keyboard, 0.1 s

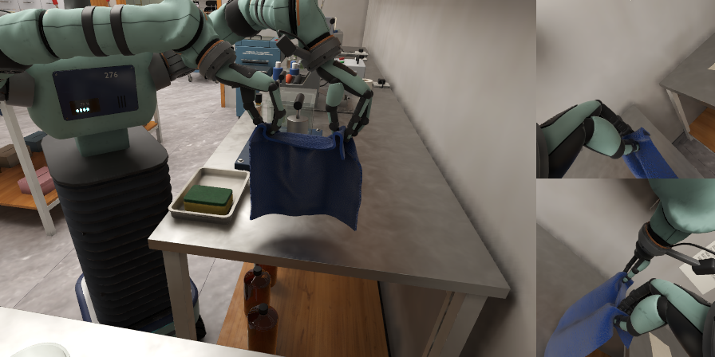R 4 197 535, 24 97 -5, 90 -24 -36, 2, tips 13 33 104, 18 47 105, 3 48 106. L 128 196 509, -4 99 -16, -97 0 23, 2, tips 12 -27 105, 17 -42 106, 3 -42 105. Camera 427, 1 48 88, 100 -3 0

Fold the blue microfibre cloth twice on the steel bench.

R> x2 L> x2
